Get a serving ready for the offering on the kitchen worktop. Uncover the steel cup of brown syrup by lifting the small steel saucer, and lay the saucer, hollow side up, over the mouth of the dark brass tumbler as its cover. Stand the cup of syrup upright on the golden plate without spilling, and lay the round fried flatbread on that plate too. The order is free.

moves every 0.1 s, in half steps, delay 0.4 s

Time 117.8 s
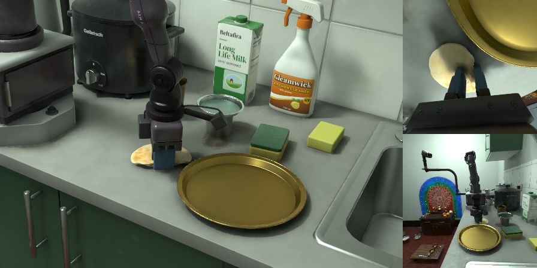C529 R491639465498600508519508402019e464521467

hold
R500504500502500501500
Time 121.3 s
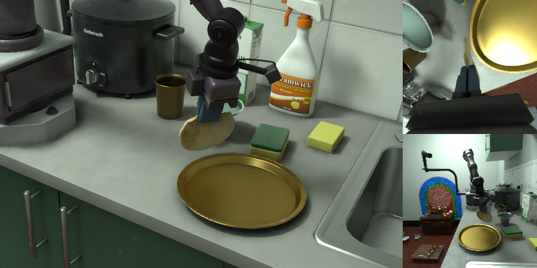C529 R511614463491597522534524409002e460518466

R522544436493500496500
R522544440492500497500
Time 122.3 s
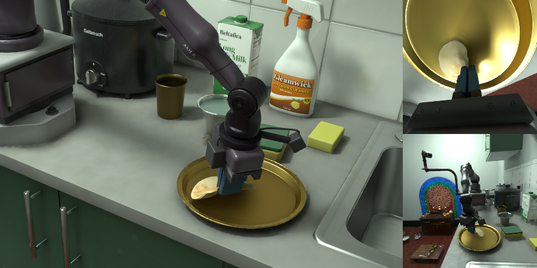C529 R521635436495599513535514407002e468544457

hold
hold
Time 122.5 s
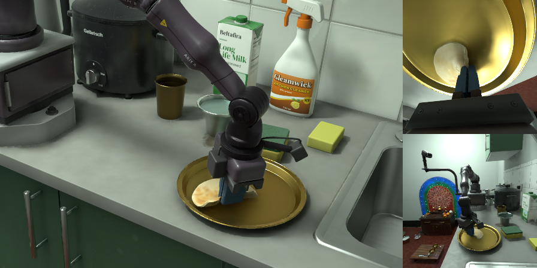C529 R522637434495599513535514407002e469547456

hold
hold
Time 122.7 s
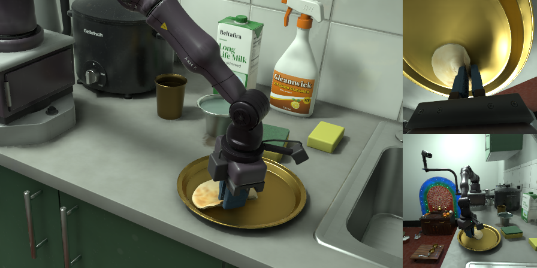C529 R522637434495599512535513407024e469547456

R500480500
R502458501502500501504
R503442514506500502500
R503442535511500505500
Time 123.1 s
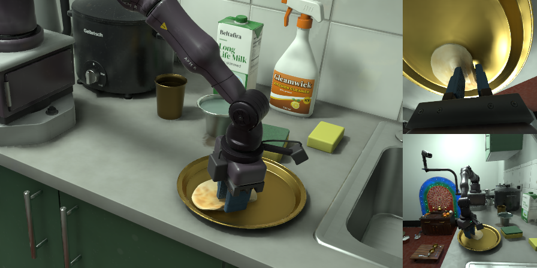C529 R522637434495599512535513407024e469547456

R504456564519500508500
R505472591527500510500
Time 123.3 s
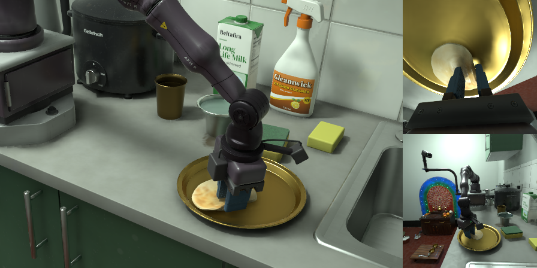C529 R522635434495599512535513407024e468544457

R505480603533500512500
R505480606533500512500
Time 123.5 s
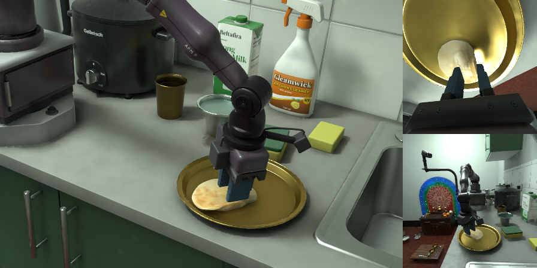C529 R522628436495599515535516408028e467540457

R504482605533500512500
R506480604533500512500
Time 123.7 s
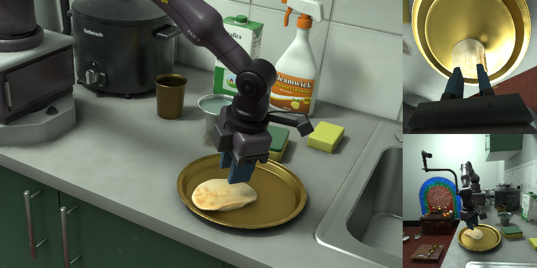C529 R523624444491597522534524409028e468538459

R506482597532500513500
R504482589528500511500
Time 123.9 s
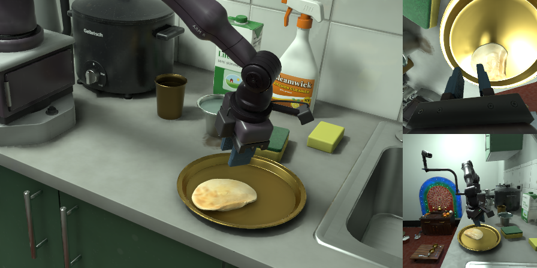C529 R523622455487593534533536413028e469538460

R503486569522500507500
R503490547516500505500
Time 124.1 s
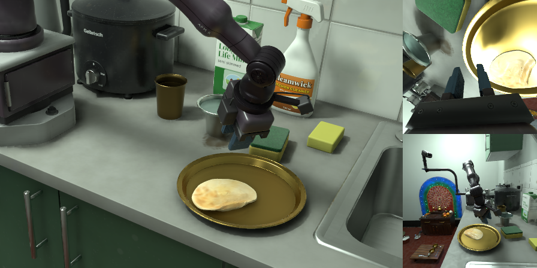C529 R524620466483588544531547418028e470539462

R502496523
hold
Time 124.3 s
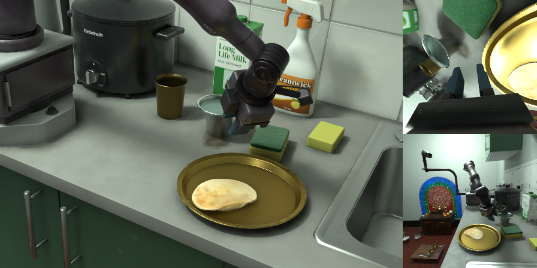C529 R524618476479582554529558424028e471540463

R500500500
hold
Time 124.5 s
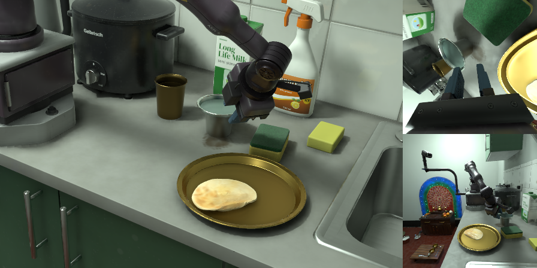C529 R525617483477577560527564428028e472541464

R499502502
R496514509
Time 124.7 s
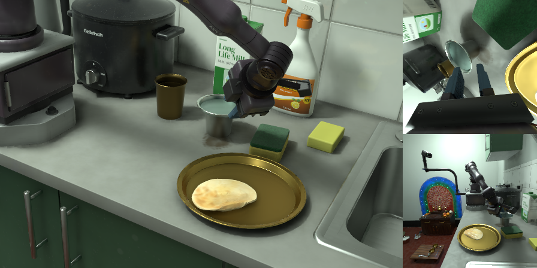C529 R525616485477576561527566429028e472541464

R492526519
R489530524
R492528523
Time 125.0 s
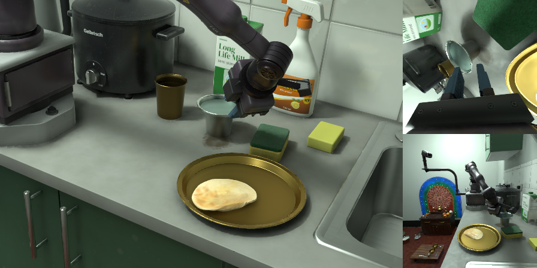C529 R525616485477576561527565429028e472541464

R494524520
R495518516
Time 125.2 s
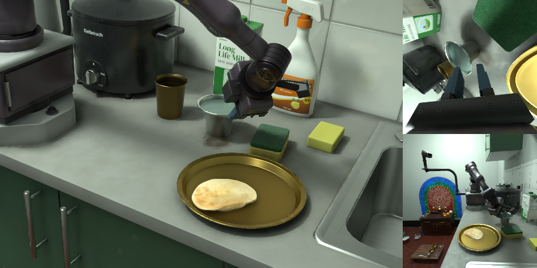C529 R524619487477576561527566429028e472541464

R496510507
R499504502
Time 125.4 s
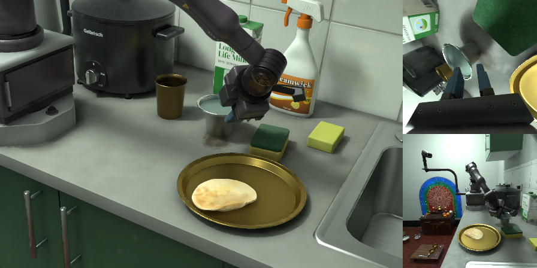C529 R523622489477576561527565429028e473542464

R500502500
R500500500500500500472
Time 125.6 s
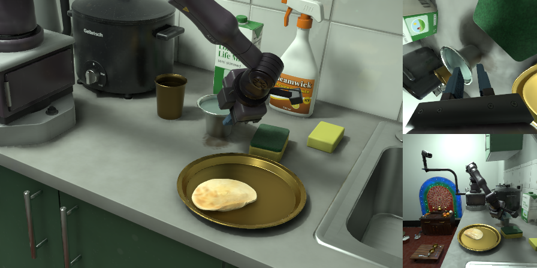C529 R522624491477576561527565429028e473543465

R500500500
hold
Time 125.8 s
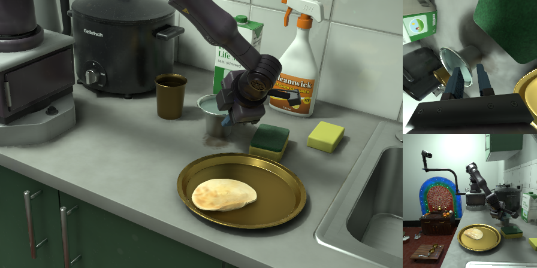C529 R522625491477576561527566429028e473543465

hold
hold
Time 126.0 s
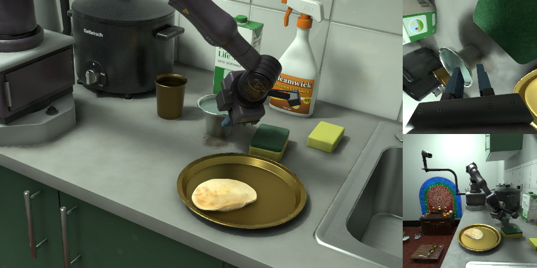C529 R522625491477576561527565429024e473543465

hold
R497480501
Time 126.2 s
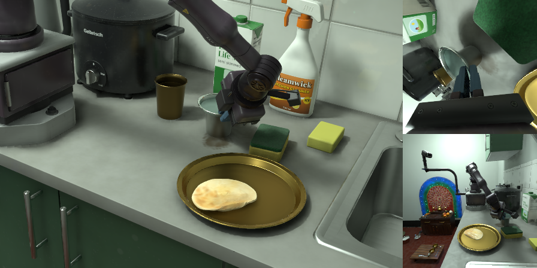C529 R522625492477576561527566429006e473543465

R491460506
R470452521
R447456537
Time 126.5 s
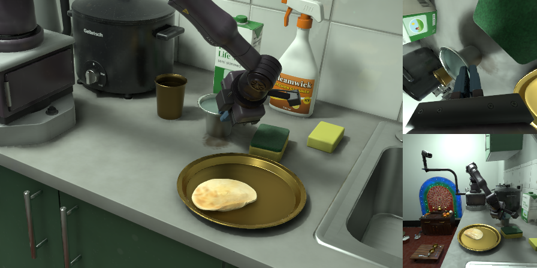C529 R522625491477575561527566429005e473543465

R431464548
R423472553
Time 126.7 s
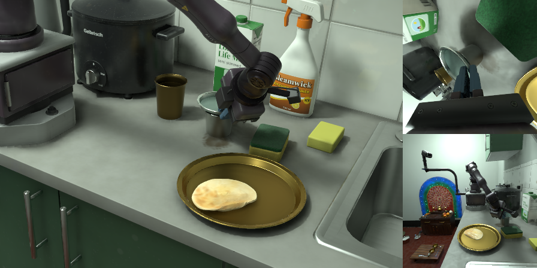C529 R521621492477576561527565429005e472539465

R421478551
R429482547
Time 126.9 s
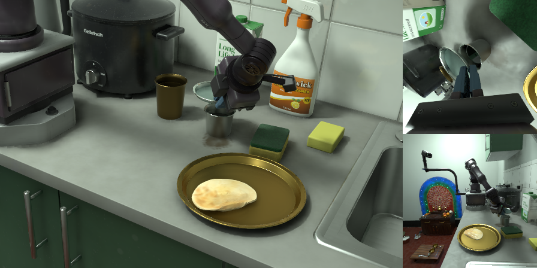C529 R516616496477576561527565429005e469532465

R446486536
R463490524
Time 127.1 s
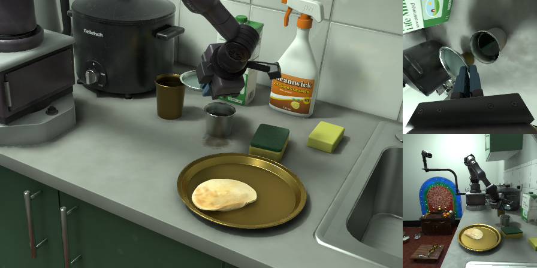C529 R508613501477576561527565429005e465524465

R482494512
R495498504
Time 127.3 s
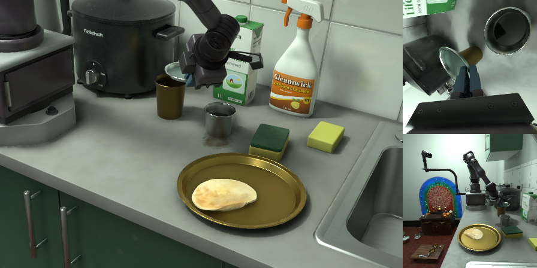C529 R500611506477576561527565429005e461519466

hold
hold
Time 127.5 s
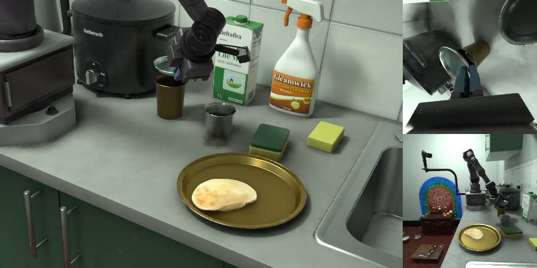C529 R496610509477576561527565429005e459516466

R500520500
R497538501
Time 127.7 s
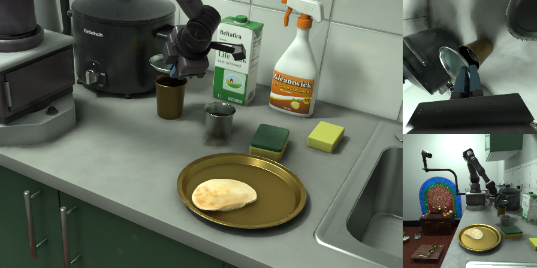C529 R495610510477576561527565429005e459516466

R497540501
R498528499
R500516500
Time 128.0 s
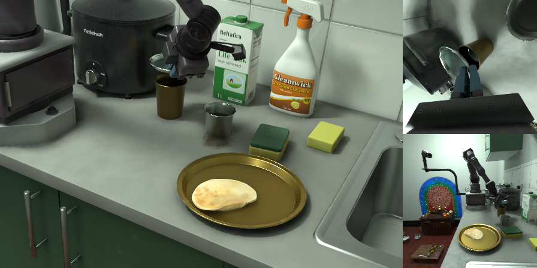C529 R495610509477576561527565429005e460517466

hold
hold
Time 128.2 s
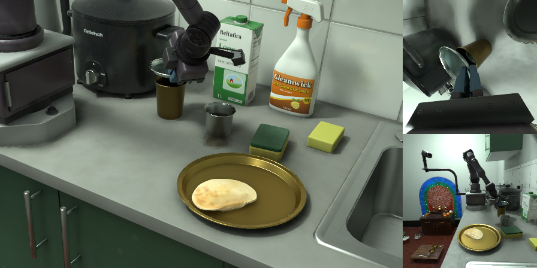C529 R495615510477575561527566429005e462520465

R500500500500500500523
hold
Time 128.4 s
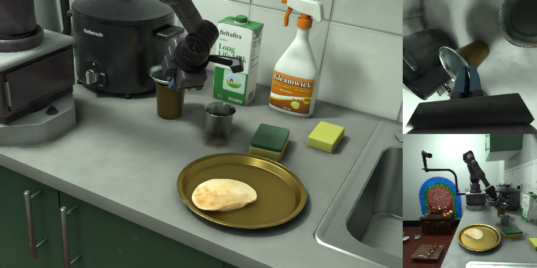C529 R494617509477575561527566429005e462521465

hold
hold
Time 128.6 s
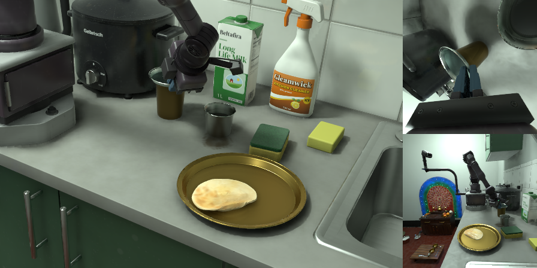C529 R495618510477575561527566429005e462522465

hold
hold
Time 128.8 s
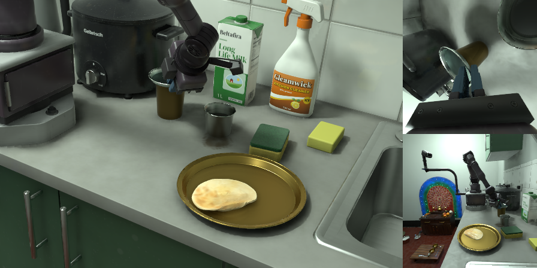C529 R495618510477575561527566430028e462522465

R504484486
R511470472498500499540
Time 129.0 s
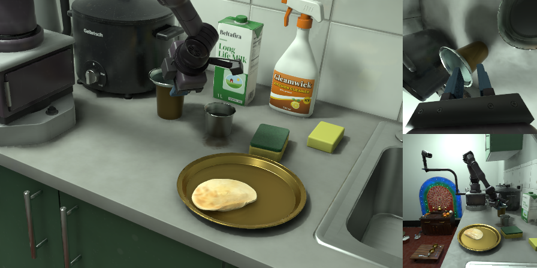C529 R495618510477575561527566430028e462522465

R520466451492500497540
R527474436486500496540
R532492435483500494538
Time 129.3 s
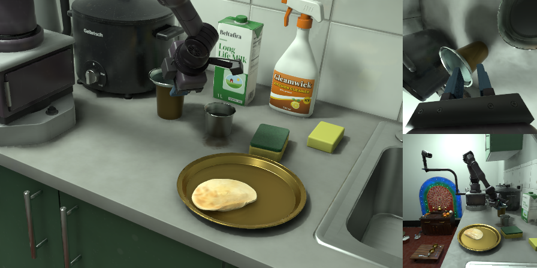C529 R495617509476575561527566430028e462521465

R533508445479500491500
R531516463473500490500
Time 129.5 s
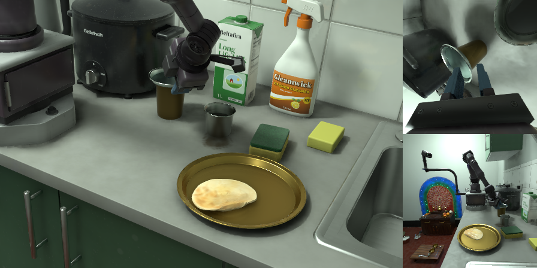C529 R496614506477576560527565429041e460518465

R531516477469500489500
R534518488467500488500
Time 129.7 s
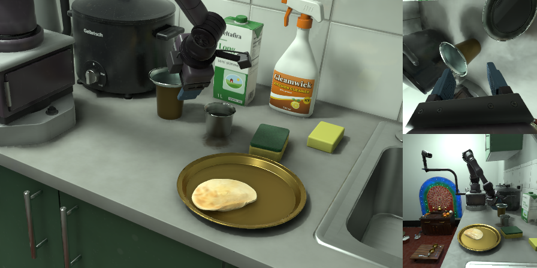C529 R500611498479580556528560425080e459517465

R534518496467500488500
R532516502467500488500
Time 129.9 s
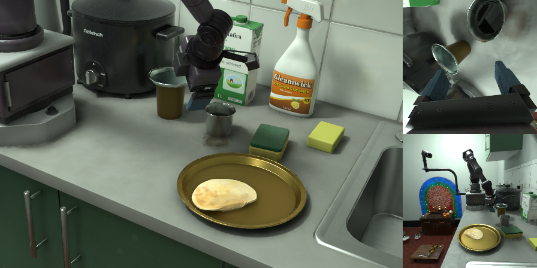C529 R503613493481585549530553421090e460517467

R531514511468500487500
R532514528470500488500
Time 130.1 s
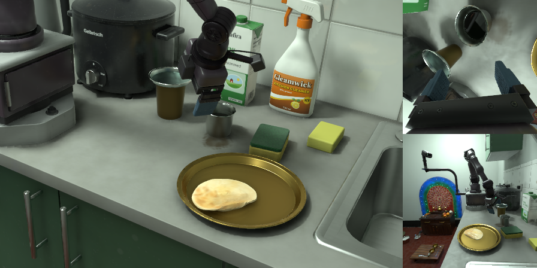C529 R506614491485591539532542415090e462516471

R533514541472500489500
R528512542475500491500
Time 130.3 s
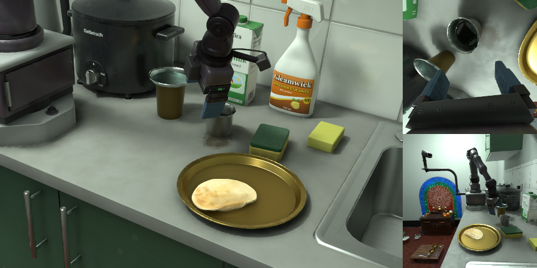C529 R510616491489595528534530411090e464515477

R519508534481500492500
R511504519
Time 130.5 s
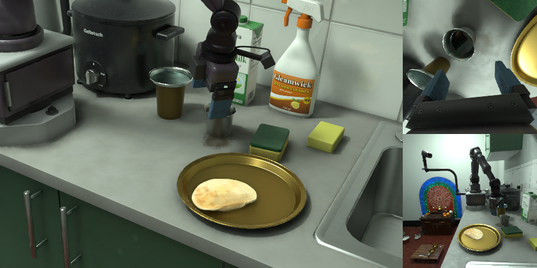C529 R513618492494598516535518408090e467514483

hold
hold
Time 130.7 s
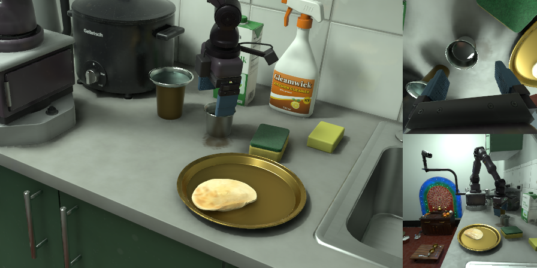C529 R517619497498600506536507407090e469514491

R499500502500500500500
hold
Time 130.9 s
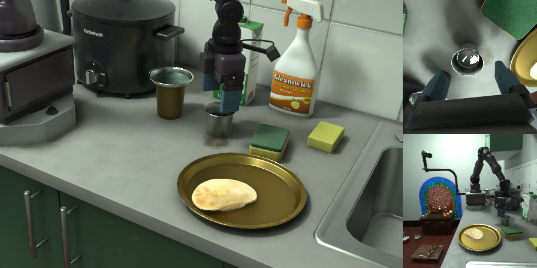C529 R518620500500600500536500407090e470515495

hold
R499522497
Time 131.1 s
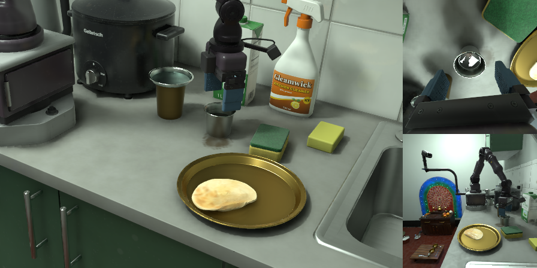C529 R519620501500600500536500407090e470515495

R498544499
R500556500
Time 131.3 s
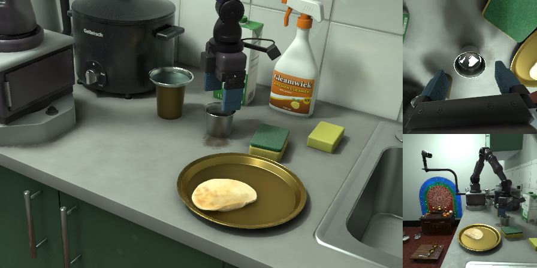C529 R519620501500600500536500407090e470515495

R502552501
R500542500
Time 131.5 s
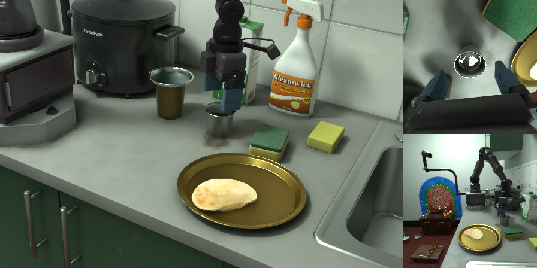C529 R519622501500600500536500407090e471516495

R500530500
R500516500
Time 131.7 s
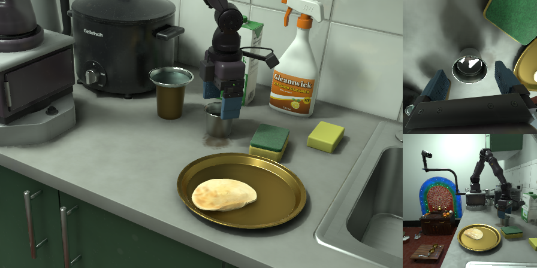C529 R519628501500600500536500407090e473519495

R500506500
hold
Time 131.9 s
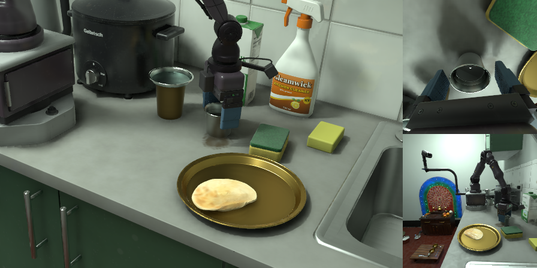C529 R519633501500600500536500407090e475523495

R500500500500500500460
R500500500500500500460
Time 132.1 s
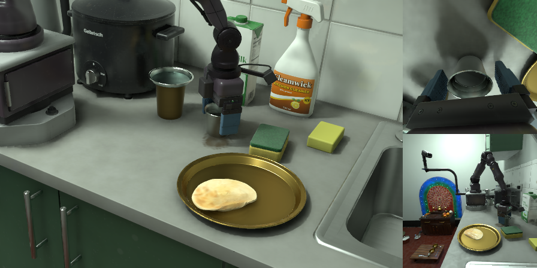C529 R519635501500600500536500407090e476524495

R500500500500500500460
R500500500500500500490
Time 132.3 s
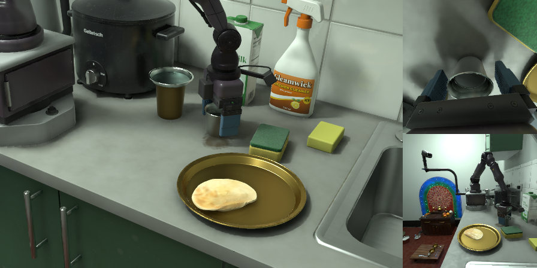C529 R519635501500600500536500407090e476524495

R500500500500500500490
R500500500500500500490
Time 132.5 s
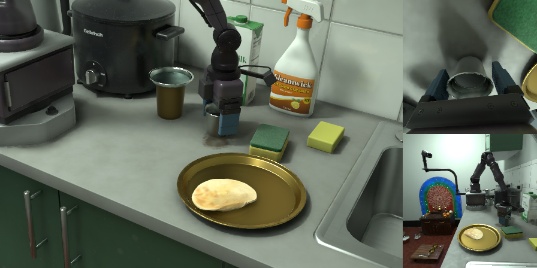C529 R519635501500600500536500407067e476524495

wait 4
R500478500
R502454497
R510438478
R519438455
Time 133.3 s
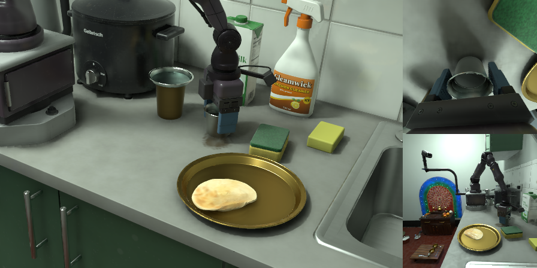C529 R519635501500600500536500407067e476524495

R530452431
R537470414
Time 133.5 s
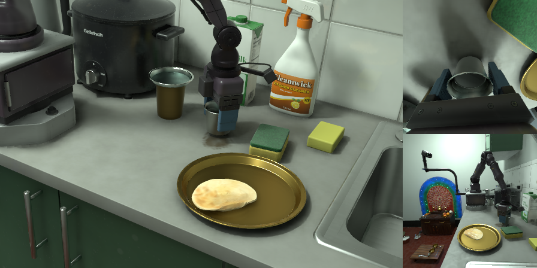C529 R519630500500600500536500407067e474521495

R539488404
R541498403
